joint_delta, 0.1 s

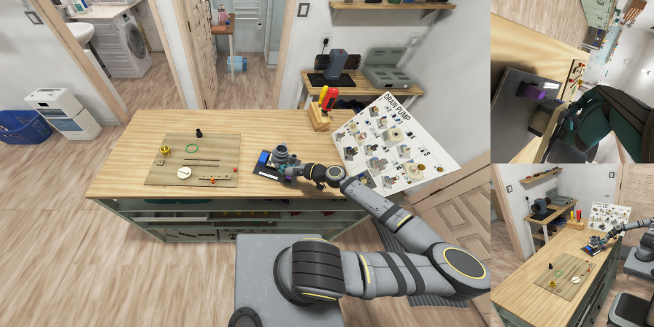R joints -80 -82 -103 128 -25 27 -146, 458 -12 76, 84 20 -50, -23 97 1, 5, tips 14 26 90, 15 51 92, 6 36 60. Torso joints 592. Base. Head 0 53. Camera 13 158 676, 60 0 -80, 0 -100 0

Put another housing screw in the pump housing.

R500500500500500500500501t500500500i500500500m500500501 B500500500 E501500
